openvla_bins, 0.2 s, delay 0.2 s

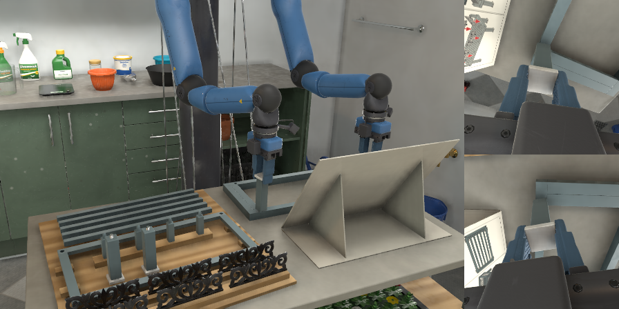R 85 61 1244, -2 93 37, -57 -32 76, 33. L 418 11 1371, -2 93 36, -57 -30 76, 33. Base. Camera 1492, 2 -93 -37

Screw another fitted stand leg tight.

128 128 128 127 170 145 150 128 128 128 127 170 145 150 128 128 128
